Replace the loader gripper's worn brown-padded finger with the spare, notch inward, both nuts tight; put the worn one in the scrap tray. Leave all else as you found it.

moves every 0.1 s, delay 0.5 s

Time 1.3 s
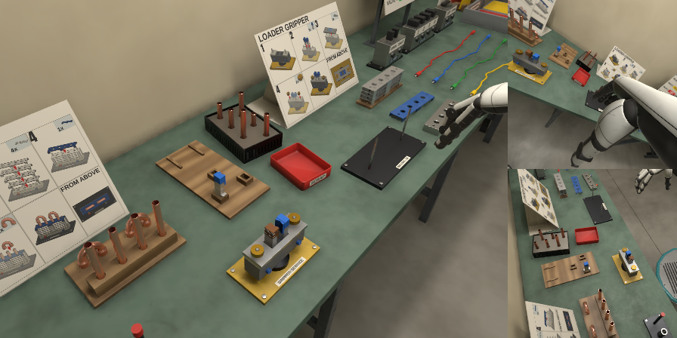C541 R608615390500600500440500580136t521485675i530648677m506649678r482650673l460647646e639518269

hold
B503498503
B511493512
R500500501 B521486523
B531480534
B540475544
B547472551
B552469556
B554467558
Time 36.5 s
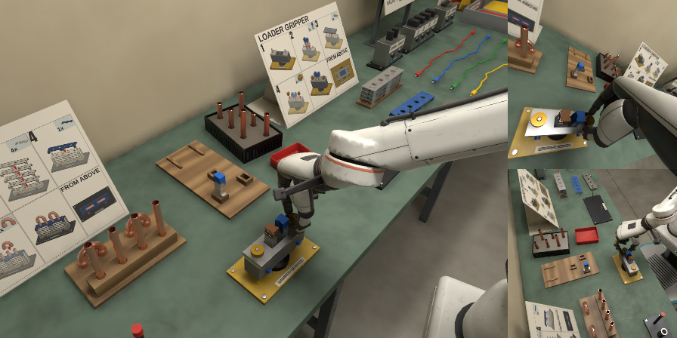C541 R523655391500600500467500594016t520538677i522588677m509562604r486557593l470556583e625543330

R500499500500480501500t502510498i501494499r499500499l500500499
R500499501500482501500m500500499
R500499501500483501500t500509498i501492498r500501499
R501499501500485501500t499511498i501491498m500500499l501500499
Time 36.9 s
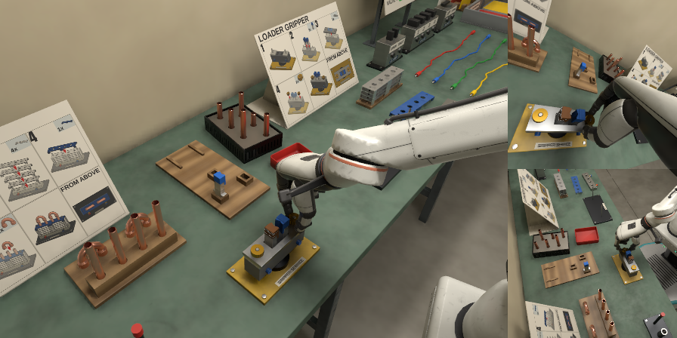C541 R523655391501600500462501592014t520539676i522588676m509562601r486558589l470557581e627544329

R501499501499485501500t498512497i501490497m500500499r500501499
R500500500499485500500t498513497i501489497r500500499
R500500501500486500500t499514496i502487496m500500499r500500499l500500499
R500499501500491501500t499515496i502486496m500500499r500500499
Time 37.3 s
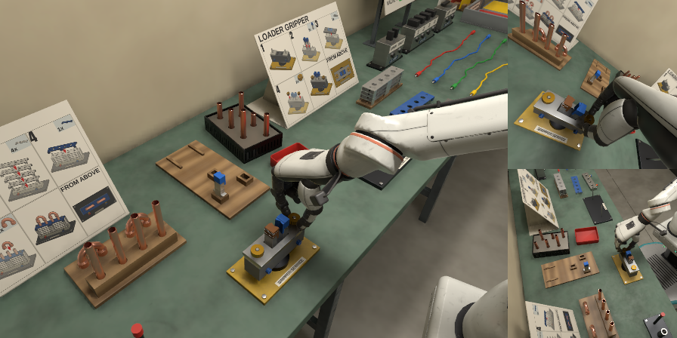C541 R524655391501600500430501571009t523544676i522587677m509562599r486558588l470557579e630544326

R500500501499496501500t499517495i503485495m500500498
Rt499518495r500501499l501501499
Rt499519494i503484495
Rt499518495i502485495r500501499
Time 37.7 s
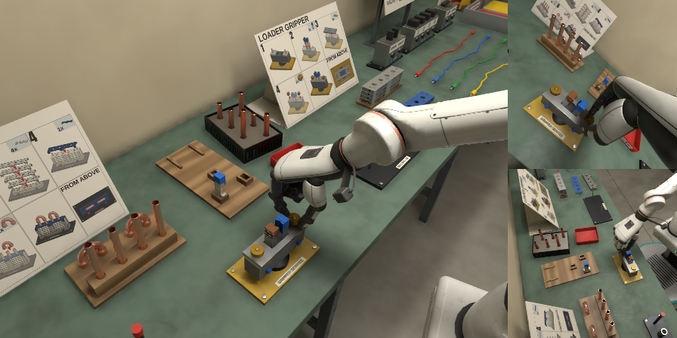C541 R524655391501600500415501553009t523545676i522587677m509562598r486558587l470557579e629544324

Rt499508498i500493498r500499500l500499500
Rt500499500i499500500
Rt500499500i500501500
R501500500t500499500i500502500
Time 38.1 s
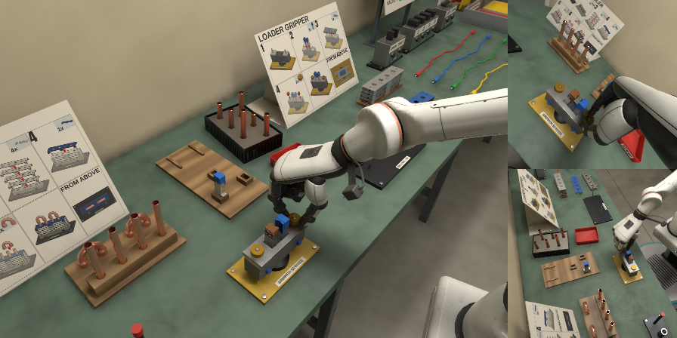C541 R524655391500600501411500545009t523544676i523586677m510562596r486558586l469557578e628544324

Rt500499500i501502500
Rt500497500i500504500
Rt499489500i499513501m500500503r500500503l500500502
Rt499489500m499500507r500498504l501498504
Ri499510501m499500508r500498504l501498504
Rm500499505r500500503l501499503
Rm500500503r500500503l501500502
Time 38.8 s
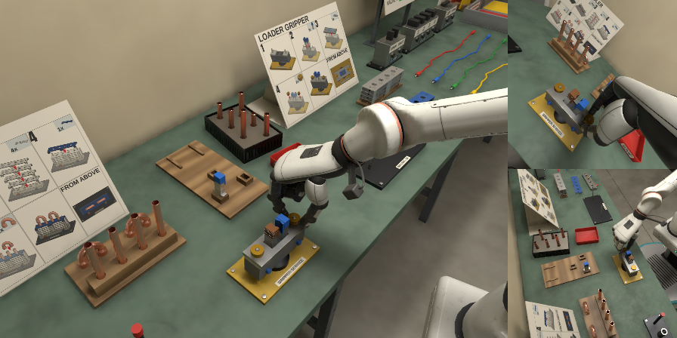C541 R524655391500600500411500545012t523542676i523589677m510562596r486558586l469557577e628544324

Rl500500502
R500499500500504500500r499500502
R500500500500511500500m500500501r499501502l500501502
R501500500500514500500
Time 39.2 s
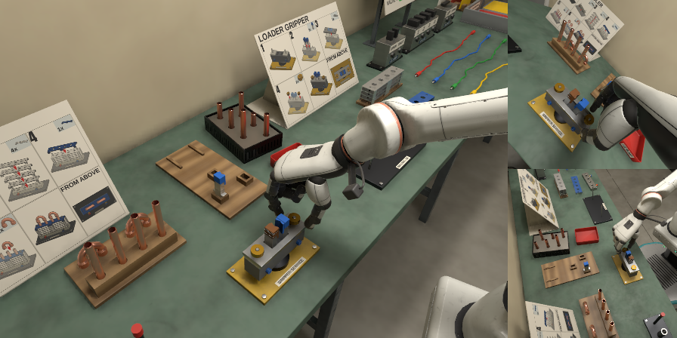C541 R524655391500600500411500545029t522531676i522602678m509562602r486556590l470555581e628544324

R501499500500514500500
R500499500501515500500
R500500500501515499500
R503499497500515499500
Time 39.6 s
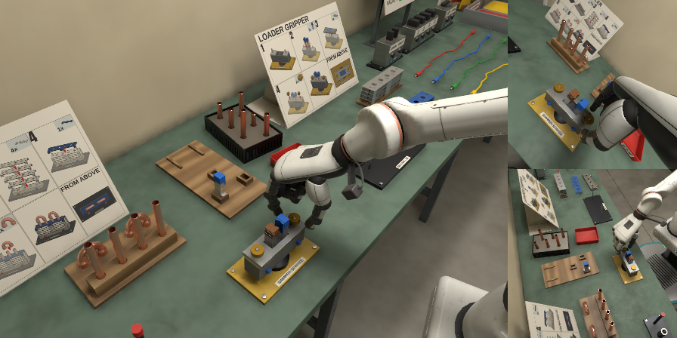C541 R524655391500600500412500548031t522530676i522603678m509562605r486556593l470555584e628544324

R510499487500515500500
R514499477501513500500
R509499472501508500500
R504500471
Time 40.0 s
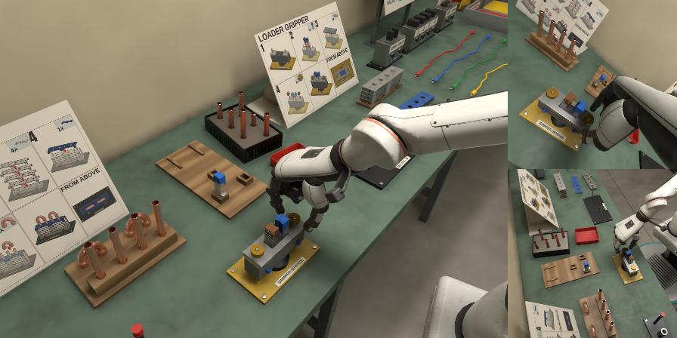C541 R524655391500600500425500566031t522530676i522603678m509561605r486557594l470556585e630544325

R507501476i501483499
R514501487i500479498
R515500503i499489498
R512500515i499499500
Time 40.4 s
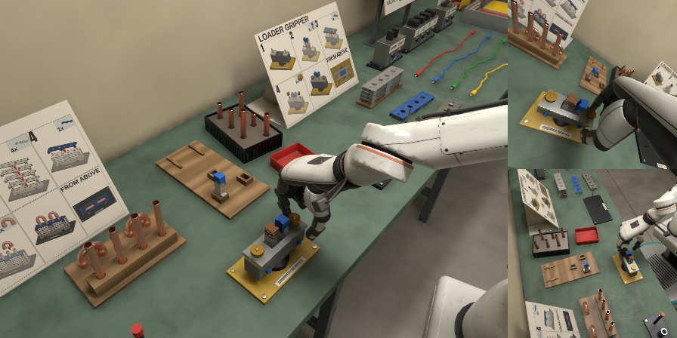C541 R527654386499600500441499581034t522530676i521610679m509562605r486557594l470556585e636545325

R506501523i499504501
R501500525i499506501
R496501522i499513502
R491501513i498518503
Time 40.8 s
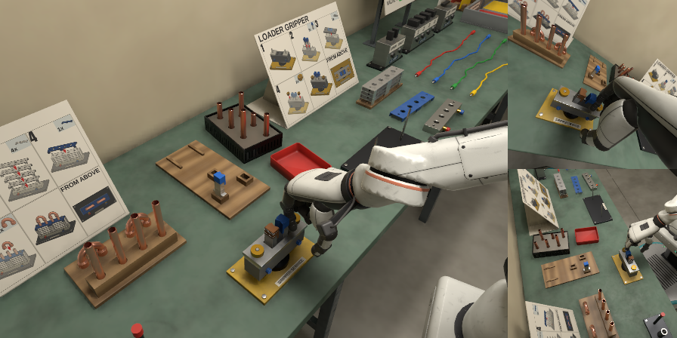C541 R529654377499600501443499582030t522530676i522601678m509562605r486557594l470556585e642547326

R486501499i499519503
R487500485i500511501
R492499475
R497499472i501495500
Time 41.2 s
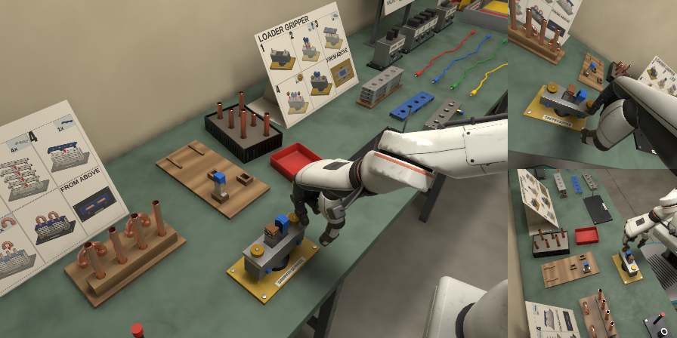C541 R533654384500600500443500582024t522530676i523590676m509562605r486557594l470556585e641547322

R505500476i502485499
R512501485i501478499
R516502499i500476498
R514501514i499485498
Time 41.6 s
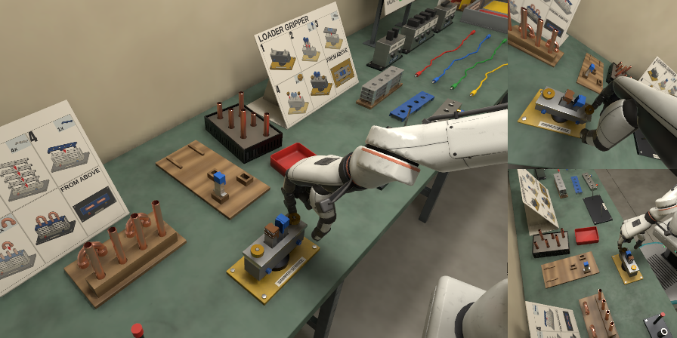C541 R529654387500600500443500582035t522530676i520611679m509562606r486557594l470556585e637546324

R508501524i499497500
R503500528i499504501
R496500523i498511502
R490500513i498515503
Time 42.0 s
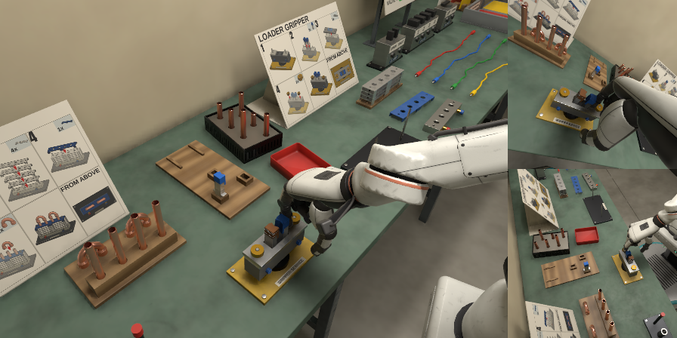C541 R528654377500600501442499582037t522530676i523616679m509562606r486557594l470556585e643547326

R487500497i499512502
R487500484i500507501
R491500476i501501500
R495500473i502493499
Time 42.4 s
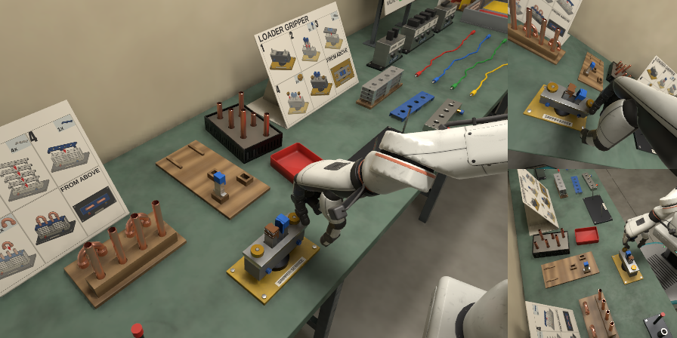C541 R533654385500600500443500582025t522530676i523591676m509562605r486557594l470556585e642547321

R503501477i503484499
R511502486i502477499
R516502500t499500500i499477498
R515500514
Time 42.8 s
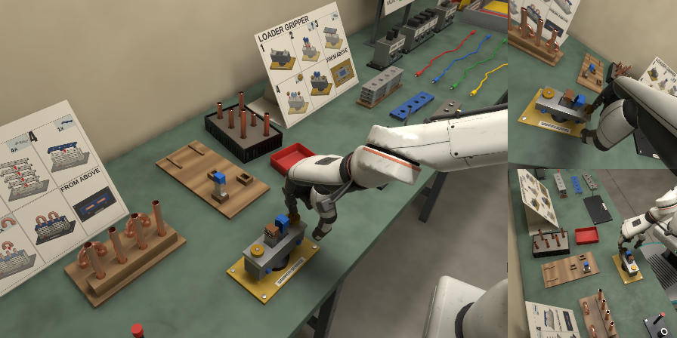C541 R529654386500600500443500582036t522530676i519614679m509562606r486557594l470556585e638546324

R510499524i499498500
R504500526i499504501
R497501522i498510502
R490501512i498514502
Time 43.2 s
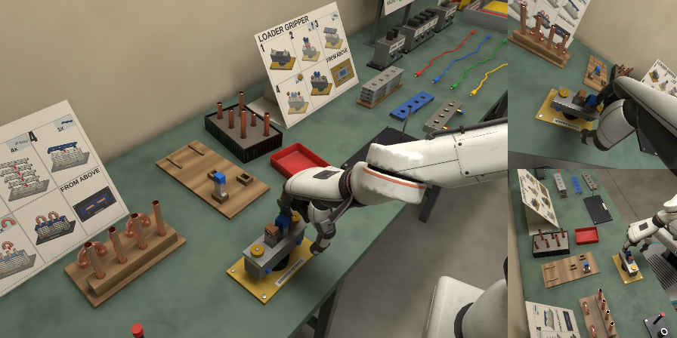C541 R528654377500600501442499582034t522530676i523608678m509562606r486557594l470556585e642547326

R487500498i499512502
R487499485i499508501
R491499475
R495500471i502495500
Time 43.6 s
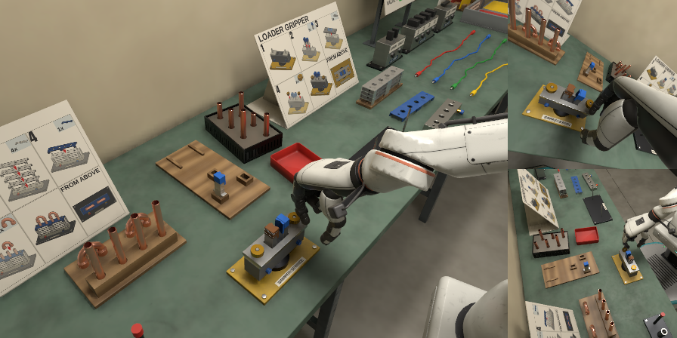C541 R533654385500600500443500582024t521530676i523590676m509562605r486557594l470556585e642547321

R503500475i504484499
R510501484i503476499
R516501498i500473498
R515500512i499484498
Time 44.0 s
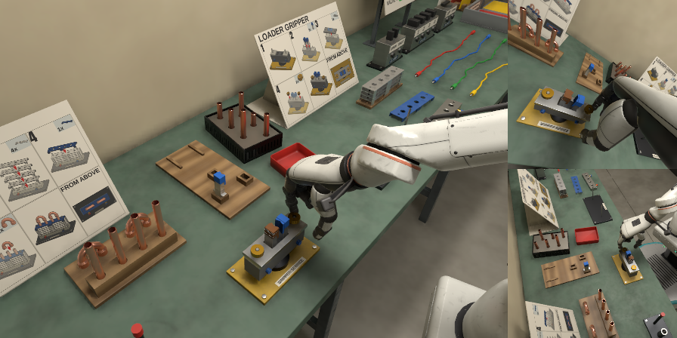C541 R529654387500600500443500582035t521530676i519612679m509562606r486557594l470556585e637546324

R508499522i499498500
R502499525i499505501
R496499521i498512502
R491499513i498517502
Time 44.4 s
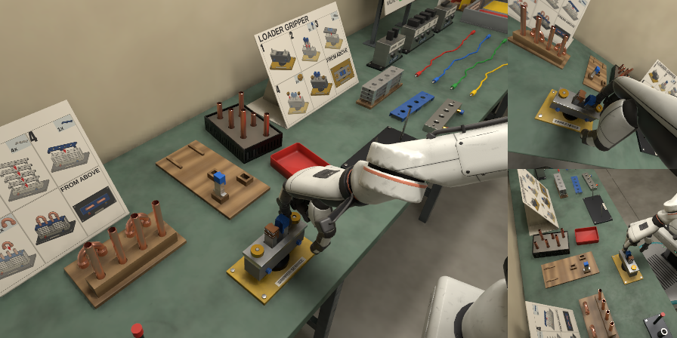C541 R528654377500600501442499582034t521530676i523609678m509562606r486557594l470556585e642547325

R487500499i499518502
R486501491i500512501
R484501499i501504501
R485501508i501497500
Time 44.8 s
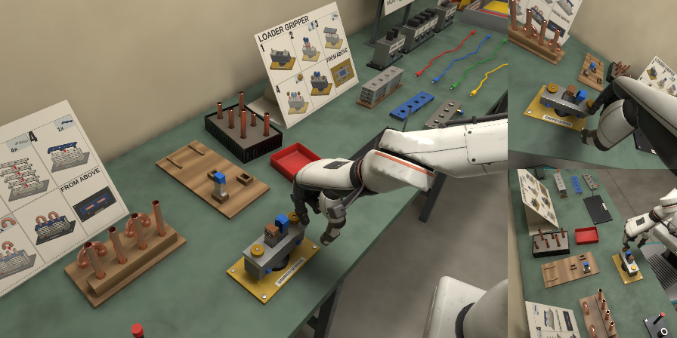C541 R533653385500600500443500582024t521530676i523589676m509562605r486557594l470556585e642547322

R492501507i501494500
Ri500493499
hold
Ri500497500
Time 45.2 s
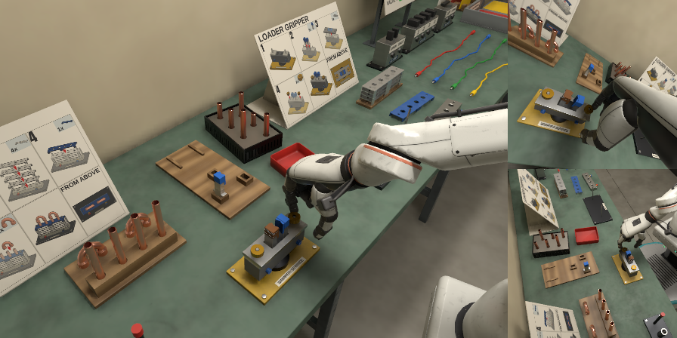C541 R529653387500600500443500582035t521530676i520612678m509562606r486557594l470556585e637546324

hold
hold
R505500495
R510499488
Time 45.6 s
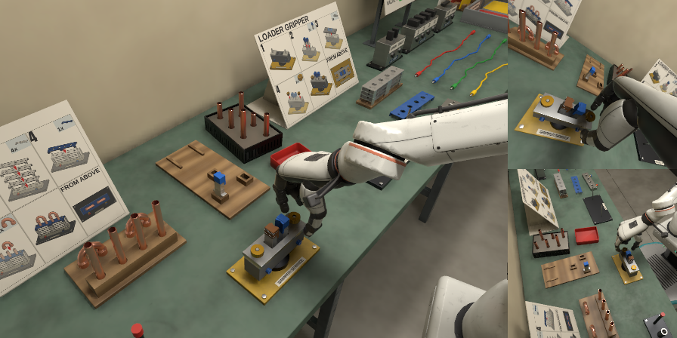C541 R525654389500600500443500582033t521530676i521606678m509562606r486557594l470556585e632545326

R508499480
R503500475i500494499
R503501475i501484498
R508502480i502477498
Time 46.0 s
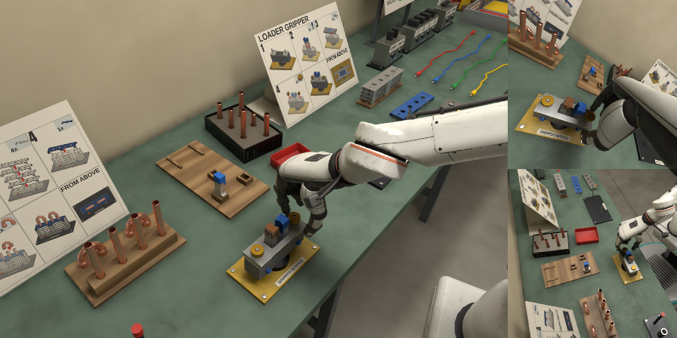C541 R525654389500600500443500582031t521530676i521604678m509562605r486557594l470556585e633545326

R515502493i500477497
R515499508i500494499
R510498520i499503501
R505499526i499506501
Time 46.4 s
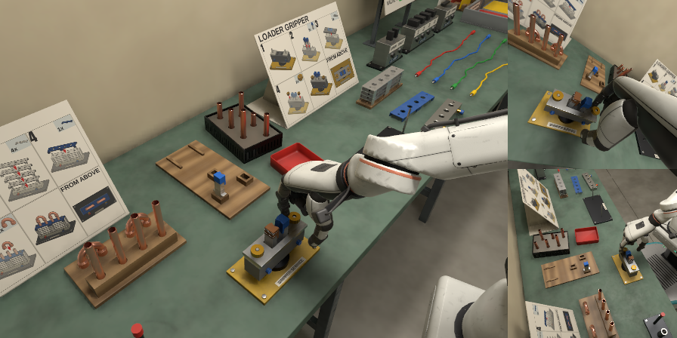C541 R526653381499600501442499582040t521530676i521620679m509562605r486557594l470556585e639546325

R499500525i499509502
R493501520i498515503
R487501508i498519503
R486500493i499514502
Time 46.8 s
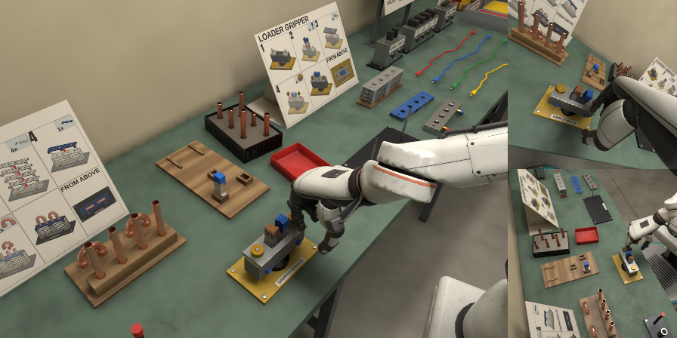C541 R532654379500600501443499582028t521530676i522597676m509562605r486557594l470556585e644548324

R490499480i500506500
R494499474i501499500
R500501474i502491500
R507501480i503481500
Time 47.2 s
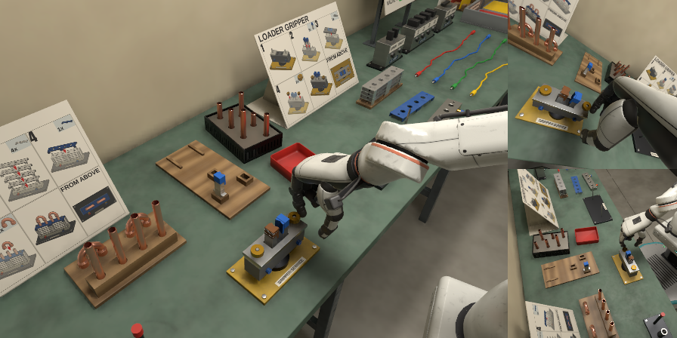C541 R532653388500600500443500582027t521530676i522596677m509562606r486557594l470556585e640547322

R514501492i501475499
R517501507i499476498
R513500520i499487498
R507500526i499496499
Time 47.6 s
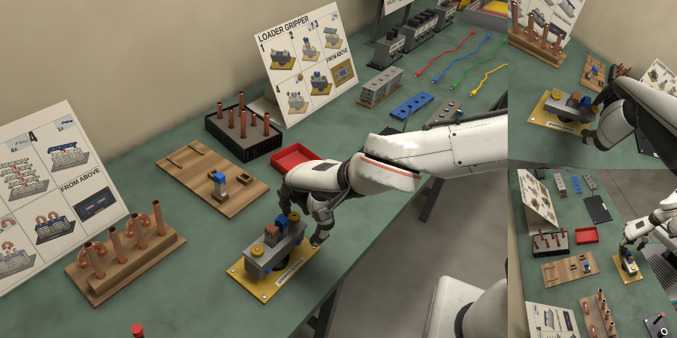C541 R527653381500600501443499582042t521530676i520625678m509562606r486557594l470556585e639546325

R500501524i498503500
R494501518i498509502
R489500505i498512502
R487500490i499511502
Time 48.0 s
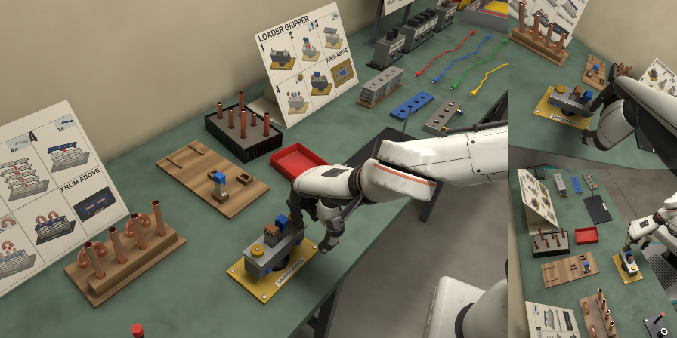C541 R532653380500600501442499582028t521530676i523597677m509562605r486557594l470556585e644548324

R489500478i500506501
R491500470
R499501471i503487500
R508503478i503478499
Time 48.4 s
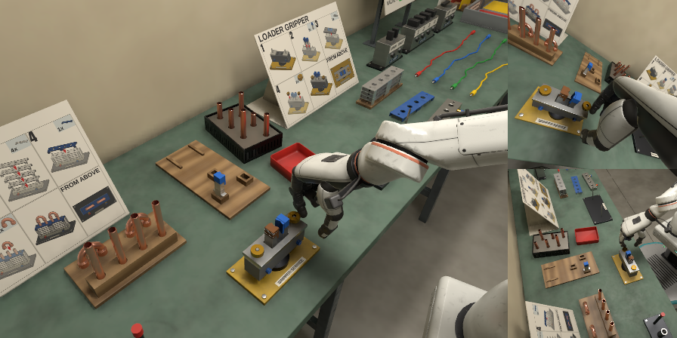C541 R532654388500600500443500582026t521530676i522593676m509562606r486557594l470556585e640547322

R514503493i500479498
R512499509i500493499
R510498520i499501500
R507499526i499504500
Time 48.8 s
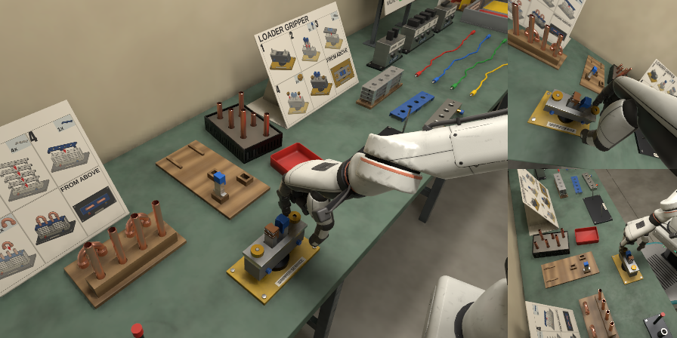C541 R527653380499600501443499582040t521530676i520621679m509562606r486557594l470556585e639546325

R500500525i499509501
R493501519i499512502
R488500505i500510502
R487499491i500505501
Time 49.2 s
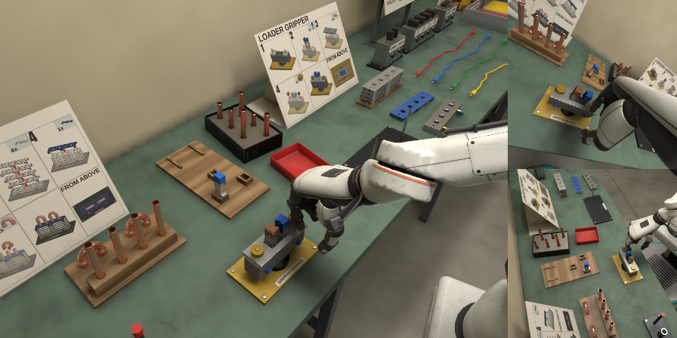C541 R532653379500600501443499582028t521530676i522598677m509562605r486557594l470556585e644548324

R487499494
R486500507i501495500
R490501510i501493499
R496500505i500495499
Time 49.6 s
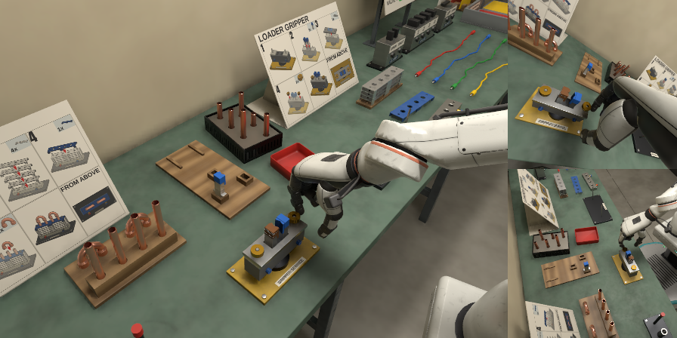C541 R531653388500600499443500582031t521530676i521604678m509562606r486557594l470556585e640547322

hold
Ri500498500
hold
R500499500
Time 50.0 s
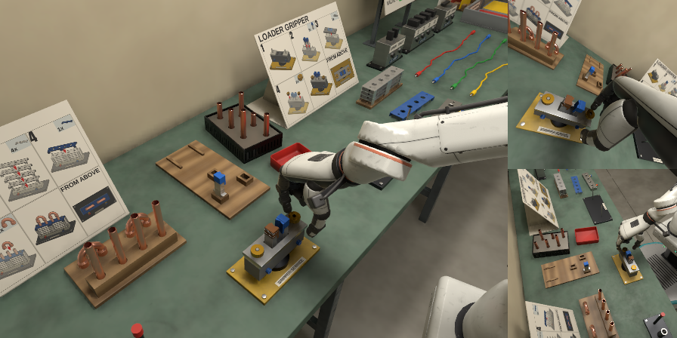C541 R526653388500600500443500582034t521530676i521608679m509562606r486557594l470556585e634545325

Rt501503500i500496500
R498500502t501504500i500495500
R497501504t500504500i499495500
R497501505t500503500i500496500
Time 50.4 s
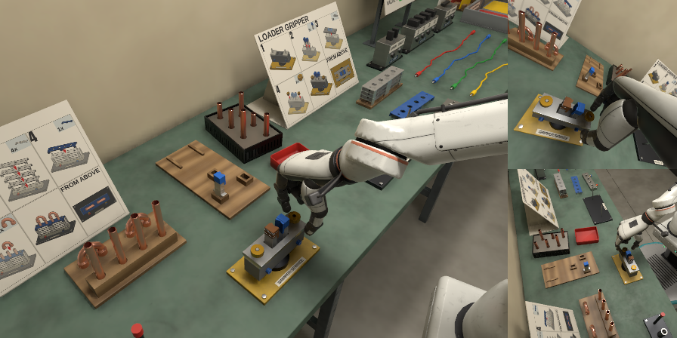C541 R525653389500600500443500582031t521530676i522604678m509562605r486557594l470556585e633545326

R497501504t500499500i500499500
R498500502500500500500t500503500i500495499m500500499r500500499l501500499
Rt500502500i500499500m500501500r501500500
Ri500496500r500500499
Rt500499500i500501500m500500501r500500501
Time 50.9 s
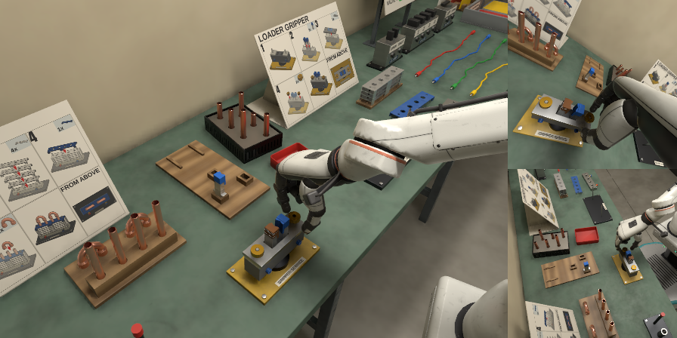C541 R525653390500600500443500582026t522533676i522599678m509562605r486557594l470556585e632544326

Rt500504500i500495500r499500500
Ri500495500
hold
Rt500504500i500495500
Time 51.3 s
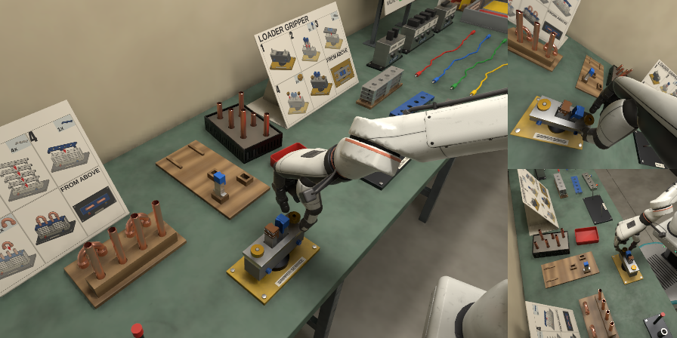C541 R524654391500600500443500582022t522536676i522596678m509562605r486557594l470556584e630544327

Ri500495500
Rt499503500i500495500
Rt499504500i500494500
Rt499500500i500498499
Rt501505499i501494498m500500498r500500499l500500499
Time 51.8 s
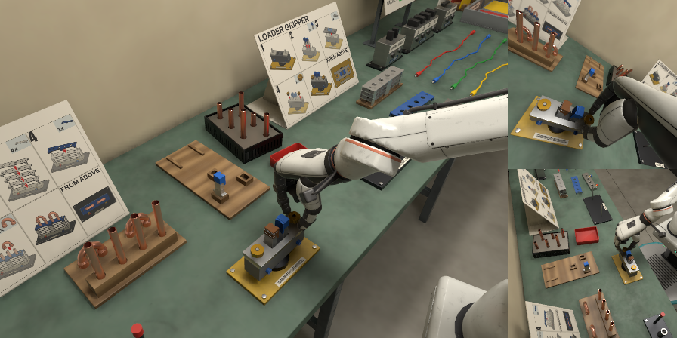C541 R524654391500600500443500582016t522539676i522591678m509562606r485557594l470556584e630544327

Rt502510497i502489496m500499495r500500496l500500496
Rt502512497i502487496l501500496
Rt501511497m500500495r500500496l501501496
Rt501511497m500500495r500501496l501501496
